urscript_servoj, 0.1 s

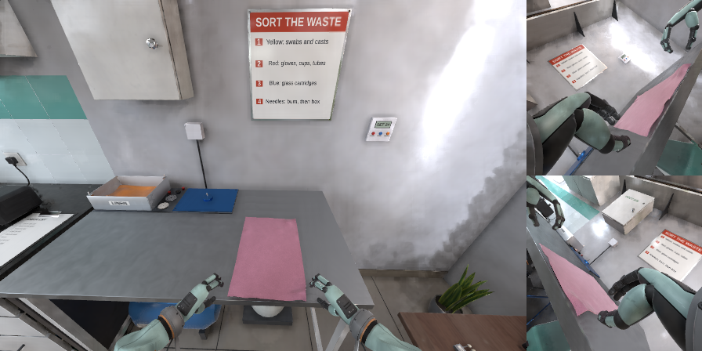R joints -5 45 -31 127 -5 -21 49, 381 -144 56, 56 35 -75, 64 39 66, 30, tips 13 18 104, 17 61 105, 3 61 105. L joints -4 48 -34 127 -16 -22 62, 379 147 52, 56 -35 -75, -64 39 -66, 30, tips 12 -18 104, 18 -60 105, 3 -60 105. Torso joints 332. Base. Head 1 27. Camera 107 2 598, 87 2 -50, 2 -100 0
servoj([-0.0897, 0.7941, -0.5454, 2.2160, -0.0840, -0.3698, 0.8612]) # right
rq_move(160) # right
set_thumb([0.013, 0.018, 0.104]) # right
set_index([0.017, 0.061, 0.105]) # right
set_middle([0.003, 0.061, 0.105]) # right
servoj([-0.0659, 0.8464, -0.5998, 2.2104, -0.2816, -0.3773, 1.0899]) # left
rq_move(161) # left
set_thumb([0.012, -0.018, 0.104]) # left
set_index([0.018, -0.060, 0.105]) # left
set_middle([0.003, -0.060, 0.105]) # left
set_torso([0.332])
set_base([0.000, 0.000, 0.0000])
set_head([0.0247, 0.4734])

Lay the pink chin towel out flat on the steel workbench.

servoj([-0.0463, 0.7738, -0.5734, 2.2027, -0.0657, -0.4142, 0.8606]) # right
set_index([0.018, 0.060, 0.105]) # right
set_middle([0.003, 0.060, 0.105]) # right
servoj([-0.0129, 0.8344, -0.6352, 2.1997, -0.2431, -0.4267, 1.0893]) # left
set_index([0.017, -0.060, 0.105]) # left
set_head([0.0266, 0.4745])
